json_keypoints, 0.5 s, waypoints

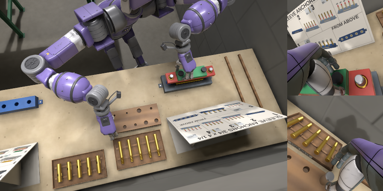R 504 -372 82, 0 0 -100, 94 -35 0, 41, tips 15 19 124, 24 75 125, 6 75 125, -10 40 66. L 472 58 137, 0 -1 -100, -100 -4 0, 42, tips 15 -18 124, 24 -76 126, 6 -76 125, -10 -41 66. Base. Camera 657 -340 920, -23 21 -95, 56 82 4
{"right": {"points": [503.9, -372.0, 201.9, 475.2, -361.8, 81.9, 532.8, -383.1, 82.0], "thumb": [15.4, 18.7, 123.9], "index": [23.7, 75.0, 125.1], "middle": [6.3, 75.3, 125.1], "ring": [-9.9, 40.1, 65.8]}, "left": {"points": [472.1, 58.7, 257.2, 441.1, 56.3, 137.1, 503.5, 58.9, 137.2], "thumb": [15.2, -18.2, 124.5], "index": [24.1, -75.7, 125.6], "middle": [6.1, -75.6, 125.2], "ring": [-9.7, -40.6, 66.2]}, "base": [0.0, 0.0, 0.000]}

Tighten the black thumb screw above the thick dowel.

{"right": {"points": [503.6, -372.3, 201.4, 474.7, -362.0, 81.3, 532.6, -383.4, 81.4], "thumb": [15.5, 18.7, 123.9], "index": [24.0, 75.3, 125.1], "ring": [-9.9, 40.2, 65.0]}, "left": {"points": [472.0, 57.8, 256.0, 453.8, 32.4, 136.0, 490.3, 83.1, 136.0], "thumb": [14.9, -18.0, 123.7], "index": [23.4, -75.5, 124.8], "ring": [-9.7, -40.6, 65.5]}, "base": [0.0, 0.1, 0.000]}
